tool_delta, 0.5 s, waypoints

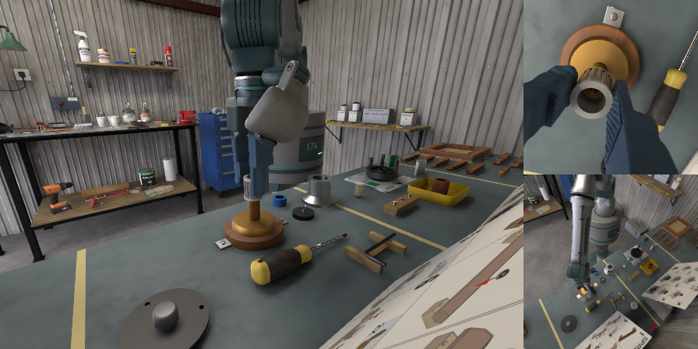R -8 142 378, 0 100 1, 58 0 -81, 32. Base. Camera 1103, 0 30 95, 100 1 0

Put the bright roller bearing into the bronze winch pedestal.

R499501542500499500468 B500501500
